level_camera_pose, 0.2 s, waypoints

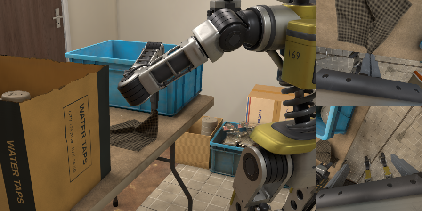R 259 218 1451, 0 100 0, 95 0 31, 110. L -14 466 1279, 0 100 0, 51 0 86, 2. Camera 597, 0 34 94, 100 0 0
R565554613500600500595500531110 L496617570500600500551500586002

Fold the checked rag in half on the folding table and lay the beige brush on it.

L494617566500600500546500589000
